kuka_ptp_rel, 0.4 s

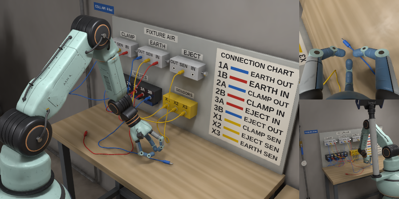R joints -8 39 117 -83 40 -26, 459 -91 43, 23 -59 -77, -27 72 -64, 21, tips 0 -19 133, 16 9 133, -16 9 132. Torso joints 280. Base. Camera -397 -860 880, 64 61 -46, 69 -72 0

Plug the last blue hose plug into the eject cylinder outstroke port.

PTP_REL {A1 3.31, A2 4.64, A3 -3.48, A4 -3.04, A5 -1.02, A6 1.64}
